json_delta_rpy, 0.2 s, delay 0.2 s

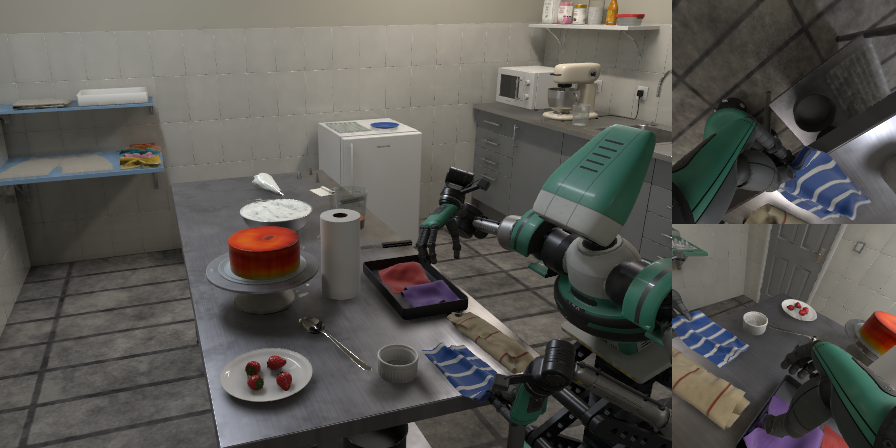R 428 -194 1001, -1 35 -94, 97 22 8, 66, tips 15 6 124, 21 88 125, 4 87 125, -12 88 122, -28 89 109. L 518 181 854, -1 -94 -34, 0 -34 94, 0, tips 15 -38 125, 23 -49 125, 4 -48 125, -12 -47 122, -28 -49 109. Base. Camera 1156 1021 1594, -32 -89 -34, -94 34 -1

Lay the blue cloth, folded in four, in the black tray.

{"left": {"position": {"x": -0.3, "y": -2.0, "z": 9.6}, "rotation": {"roll": 1.1, "pitch": -0.2, "yaw": 0.0}}}
